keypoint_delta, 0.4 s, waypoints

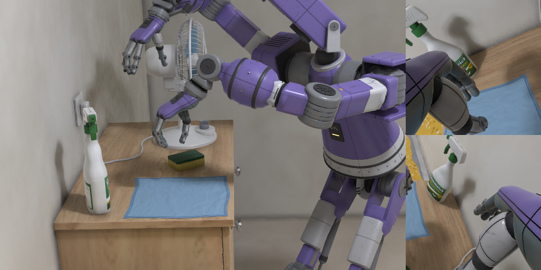R -173 441 1890, 0 100 0, -74 0 -68, 96, tips 15 -12 123, 21 106 124, 4 106 125, -13 107 122. L -105 597 1695, -3 100 4, 98 2 22, 34, tips 15 -21 124, 21 -69 125, 4 -70 125, -12 -71 122. Camera 1693, -1 33 94, 100 4 0

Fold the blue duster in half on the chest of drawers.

R500500500 L410595571495500494502498520t500498500i500499499m500500500r500500500
